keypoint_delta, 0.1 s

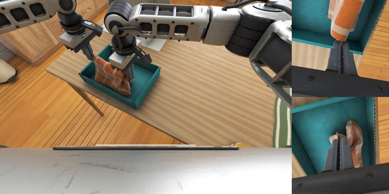R -61 394 302, 0 100 0, -49 0 -87, 2. L -228 391 388, 0 100 0, -49 0 -87, 2. Base. Head 0 63. Camera 520, 0 89 45, 100 0 0

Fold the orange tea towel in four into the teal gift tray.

R510504517500500504496500496 L508506515502501504497501496 B500500500 E501500
